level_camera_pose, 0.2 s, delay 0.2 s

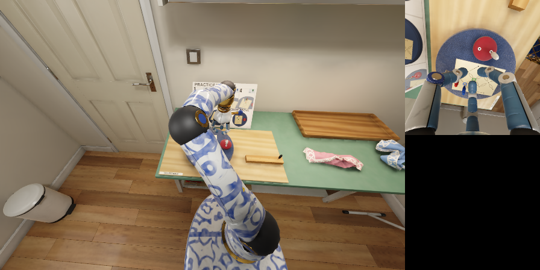R 101 573 511, 0 100 0, -34 0 -94, 23, tips 0 -20 146, 17 10 147, -17 10 146. Base. Head 0 50. Camera 1539, 0 77 64, 100 0 0
R525643378500600500466500406023t500500500i500500500m500500500 B500500500 E500500

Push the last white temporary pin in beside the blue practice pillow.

R518643387500600500466500406023t500501500m501500500 E499500
